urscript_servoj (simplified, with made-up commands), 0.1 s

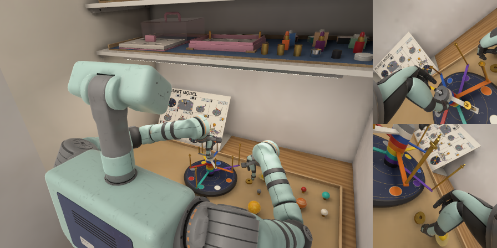R joints 44 28 -24 90 69 -90 28, 564 -125 61, 0 0 -100, 82 58 0, 30, tips 13 10 104, 13 69 105, 5 36 63. L joints 68 29 -52 105 83 -133 136, 504 41 153, 3 -7 -100, -96 -28 -1, 32, tips 13 -9 105, 13 -69 105, 5 -36 62. Torso joints 299. Base. Camera -220 -345 737, 72 50 -48, 54 -84 -6
right: servoj([0.7682, 0.4851, -0.4262, 1.5645, 1.2031, -1.5625, 0.4911])
right: rq_move(160)
right: set_thumb([0.013, 0.010, 0.104])
right: set_index([0.013, 0.069, 0.105])
right: set_middle([0.005, 0.036, 0.063])
left: servoj([1.1897, 0.5143, -0.9146, 1.8401, 1.4450, -2.3206, 2.3709])
left: rq_move(155)
left: set_thumb([0.013, -0.009, 0.105])
left: set_index([0.013, -0.069, 0.105])
left: set_middle([0.005, -0.036, 0.062])
set_torso([0.299])
set_base([0.000, 0.000, 0.0000])

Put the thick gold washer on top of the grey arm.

right: rq_move(161)
left: servoj([1.2394, 0.5672, -0.8824, 1.8763, 1.5609, -2.3711, 2.3956])
left: set_index([0.013, -0.070, 0.105])
left: set_middle([0.005, -0.036, 0.063])
